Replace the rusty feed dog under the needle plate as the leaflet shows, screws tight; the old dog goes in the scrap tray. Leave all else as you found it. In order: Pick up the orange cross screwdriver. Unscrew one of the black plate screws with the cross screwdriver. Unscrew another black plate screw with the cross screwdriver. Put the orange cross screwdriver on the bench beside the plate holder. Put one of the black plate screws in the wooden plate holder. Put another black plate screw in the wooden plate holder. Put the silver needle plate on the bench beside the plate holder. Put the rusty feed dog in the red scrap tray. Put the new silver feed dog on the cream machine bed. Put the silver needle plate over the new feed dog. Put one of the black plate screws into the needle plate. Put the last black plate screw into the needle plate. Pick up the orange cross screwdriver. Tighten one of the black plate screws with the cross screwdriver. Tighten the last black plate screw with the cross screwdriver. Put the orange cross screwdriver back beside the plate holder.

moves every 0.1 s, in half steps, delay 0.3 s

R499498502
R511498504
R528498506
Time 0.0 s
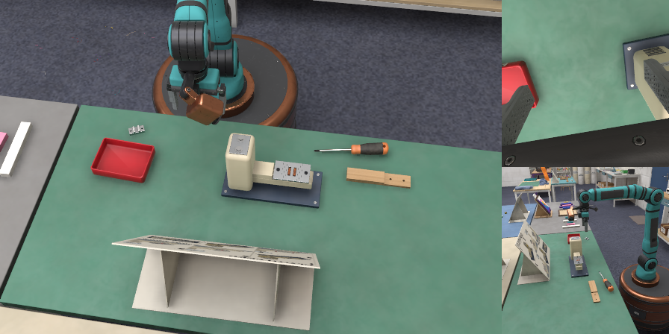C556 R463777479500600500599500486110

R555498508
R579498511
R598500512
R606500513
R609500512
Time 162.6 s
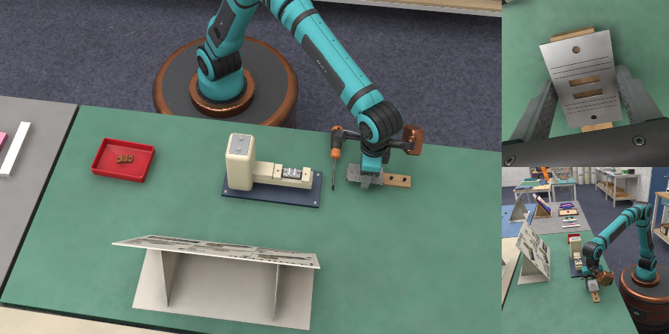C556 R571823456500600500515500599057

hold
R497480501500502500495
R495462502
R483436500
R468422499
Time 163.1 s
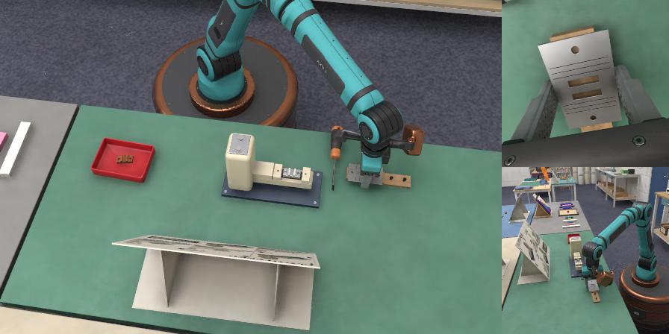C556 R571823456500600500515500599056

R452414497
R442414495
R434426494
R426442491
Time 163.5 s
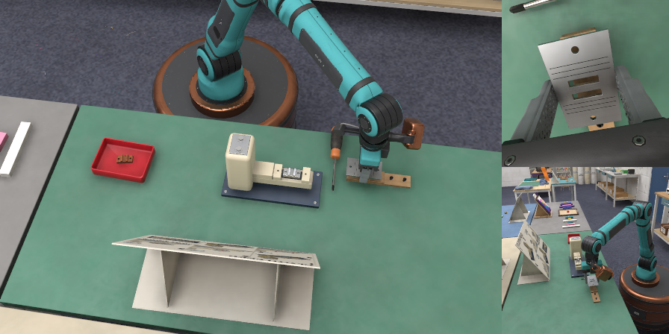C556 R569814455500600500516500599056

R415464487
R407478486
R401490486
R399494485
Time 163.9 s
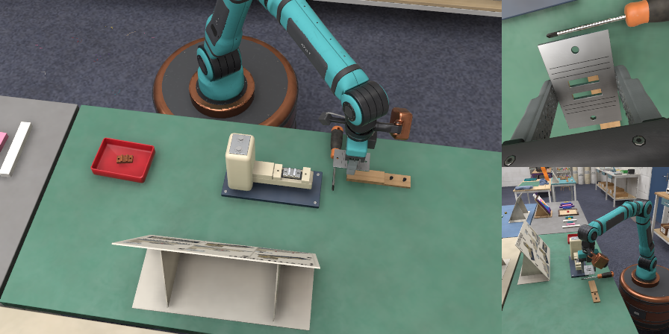C556 R556802454500600500516500599056

R398494482
R398496482
R401502484
R409508487
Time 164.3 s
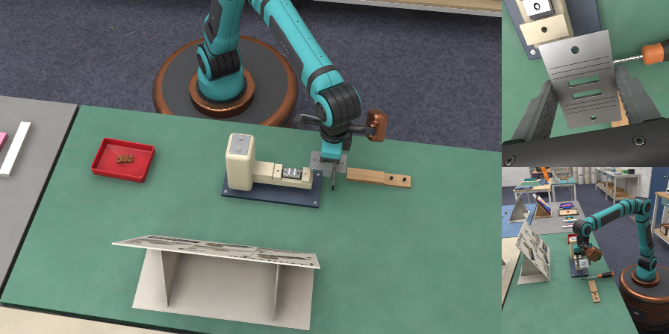C556 R542801451500600500516500599056

R426518493
R446524501
R469520503
hold
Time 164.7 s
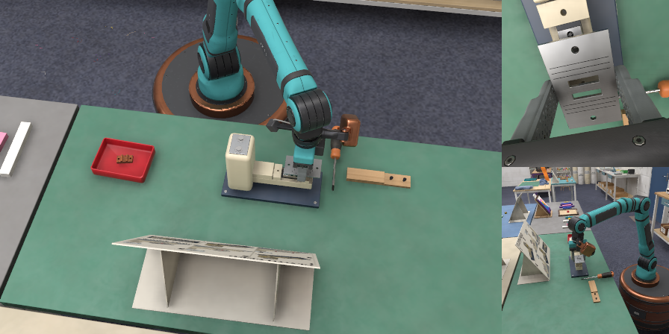C556 R526802448500600500516500599056

hold
hold
hold
R497498503500498500500
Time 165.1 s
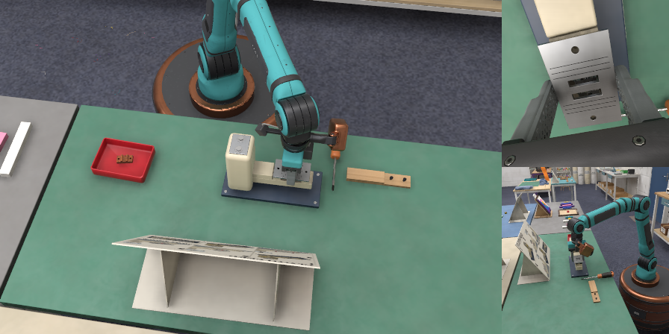C556 R521806448500600500516500599056

R497500503
R497502503
R499502502
R499504502
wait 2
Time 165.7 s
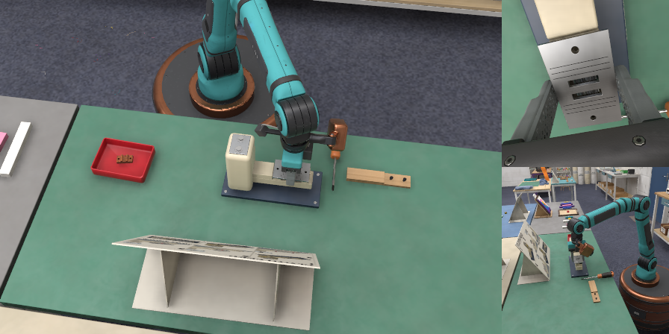C556 R521806448499600500515500599056

R499498504
hold
hold
hold
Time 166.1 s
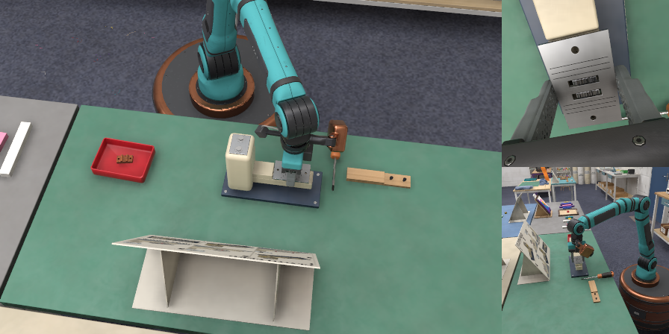C556 R521807448499600500515500599056

R497498501
R497500501
hold
hold
R499500502500500500515
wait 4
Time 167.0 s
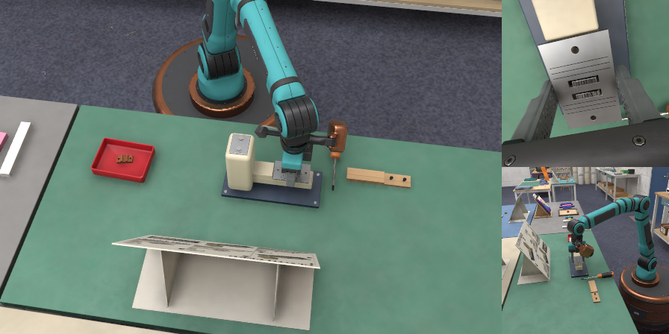C556 R521807448499600500515500599062

hold
R499480502
R503462503498500499495
R522452504
R547454505498500499495
R577468506
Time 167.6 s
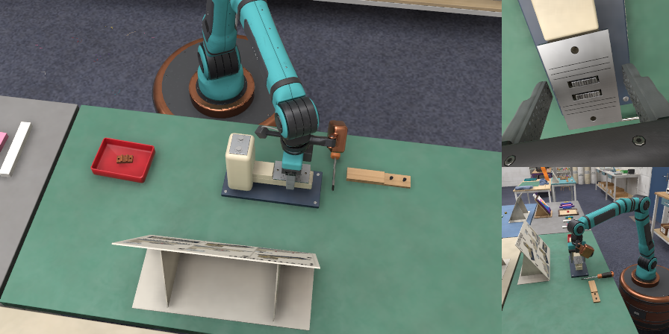C556 R521807448499600501515500599071

R596482507500500500495
R606490508
R608494509500500500495
R610498510
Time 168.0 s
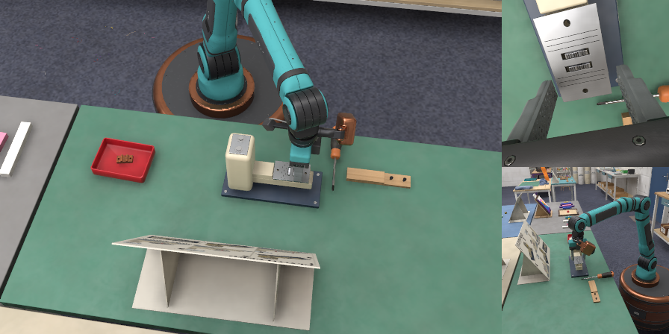C556 R530800449500600500515500599055

R608502509501500498495
R607512511
R605522512501500498495
R603530511
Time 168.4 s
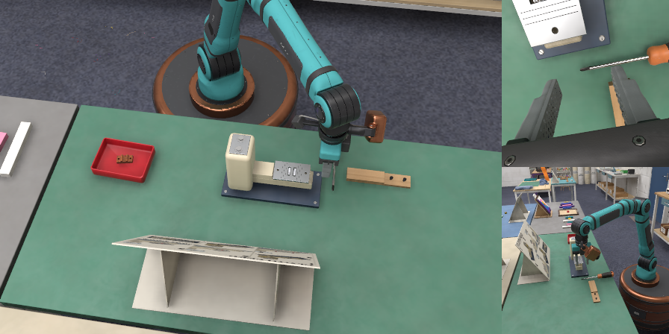C556 R547800450499600500515500599045

R603534511500500500495
R603534511
R602534513500500500495
R598538512
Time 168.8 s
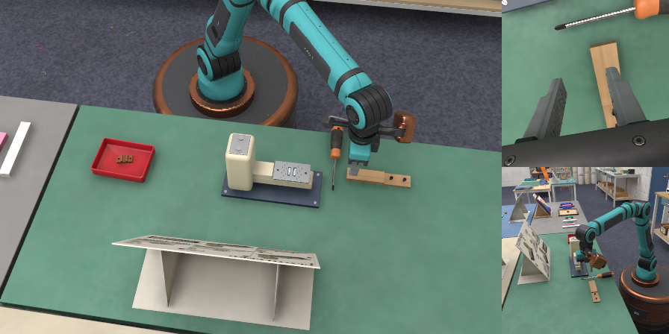C556 R563803451499600500515500599040

R588542510499500497495
R564548505
R539546504499500497496
R516532502
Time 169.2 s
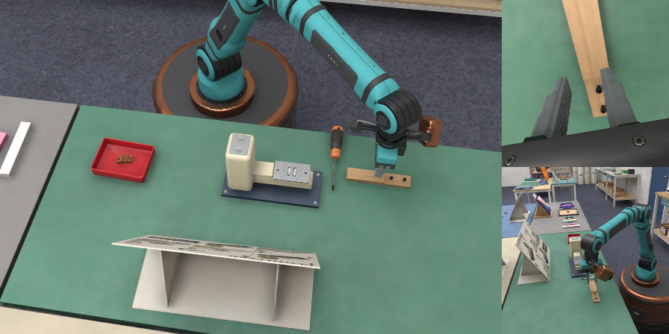C556 R580809453499600500515500599030

R504516501
hold
hold
R499496502500500500500
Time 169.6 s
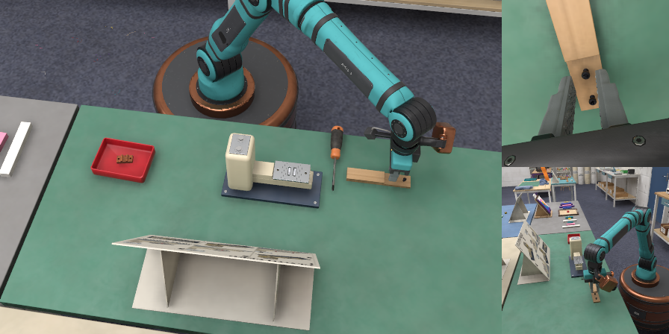C556 R589817453499600500515500599021

hold
R499500502500500500497
R499508502
R499514502500500500497
R501518503
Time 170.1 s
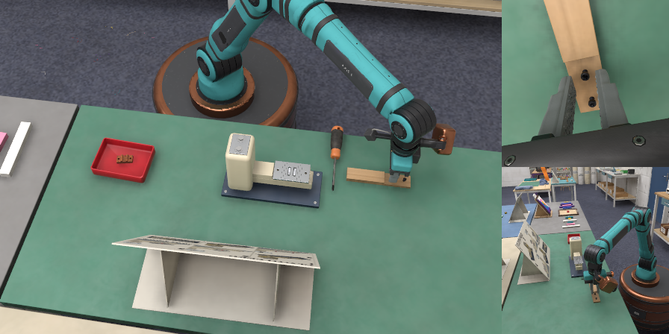C556 R589818453500600500515500599019

R499514502
hold
hold
hold
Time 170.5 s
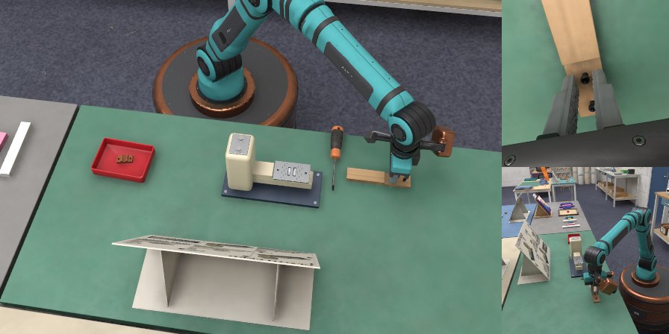C556 R589821453500600500515500599016

R499498504500500500497
hold
R499496502500500500497
R499496502
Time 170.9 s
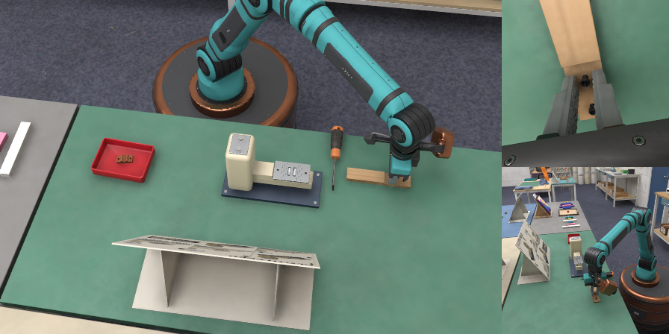C556 R589822453500600500515500599013

R499496502500500500497
hold
hold
hold
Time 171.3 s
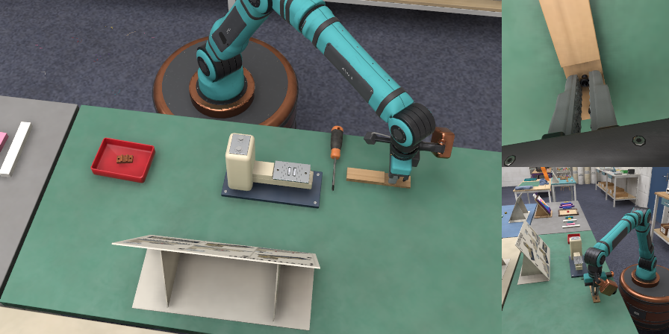C556 R589822453499600500515500599008

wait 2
R499494502
R499488502
R499482502
R497474501
R493464502
R483452500
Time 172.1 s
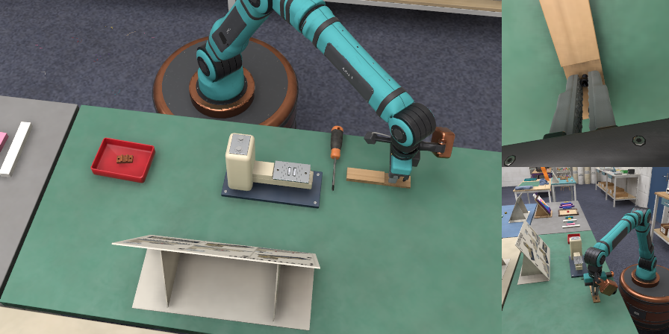C556 R589821453499600500515500599008

R460442499
R434440498
R410444495
R396450497
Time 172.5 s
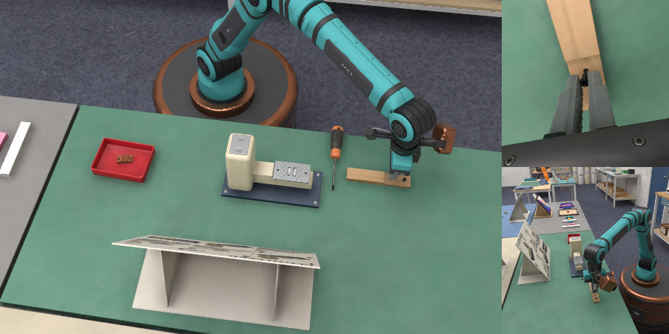C556 R587814453499600500515500599008

R390454496
R387456498
R390456496
R392458497
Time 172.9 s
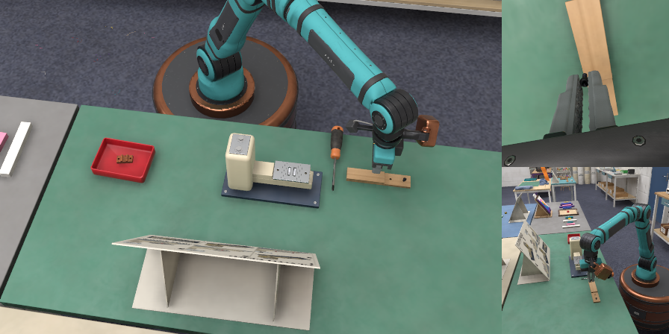C556 R572806452500600500515500599008

R390460496
R388466496
R386478497
R384486494
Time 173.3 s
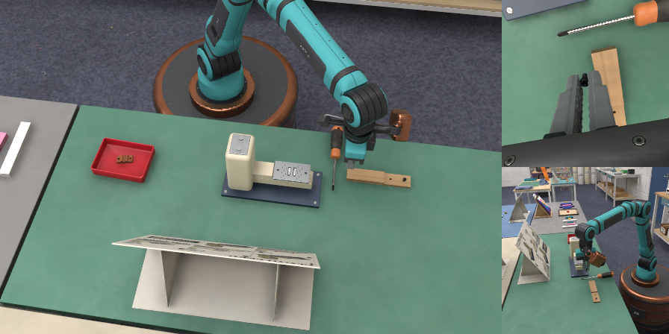C556 R556800451500600500515500599008

R383494494
R383494494
R384498496
R389502498
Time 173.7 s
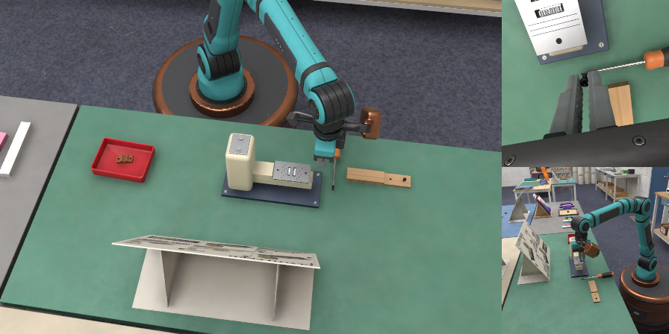C556 R538797450500600500515500599008

R409514502
R435524503
R463522503
hold
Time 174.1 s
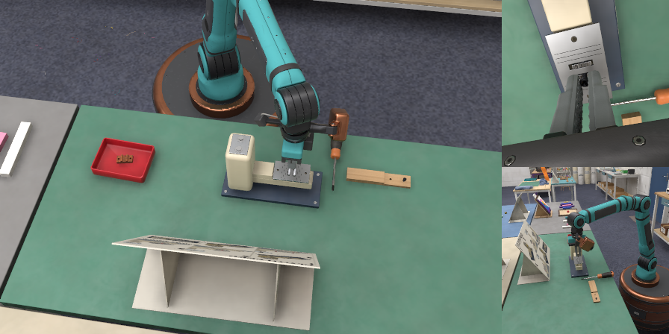C556 R519797449500600500515500599008

hold
hold
hold
R500502504
